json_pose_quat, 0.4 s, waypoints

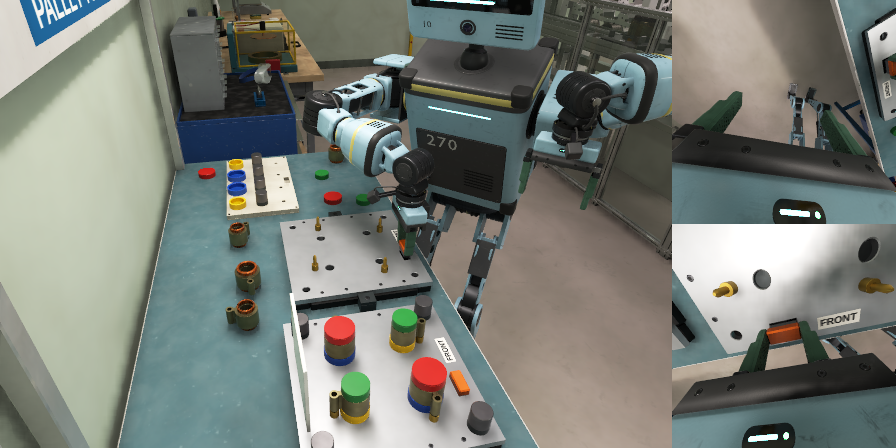R 462 17 944, 0 0 -100, -71 -70 0, 43. L 373 294 1127, 0 0 -100, 0 -100 0, 110. Base. Camera 1296 372 1589, -69 -46 -55, -55 83 0
{"right": {"position": [0.462, 0.017, 0.944], "rotation": [0.002, 0.923, -0.385, 0.002], "gripper": 0.043}, "left": {"position": [0.373, 0.294, 1.127], "rotation": [0.000, -1.000, 0.000, 0.000], "gripper": 0.110}, "base": [0.000, 0.000, 0.000]}

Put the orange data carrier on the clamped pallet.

{"right": {"position": [0.462, 0.017, 0.935], "rotation": [0.002, 0.925, -0.380, 0.002], "gripper": 0.033}}
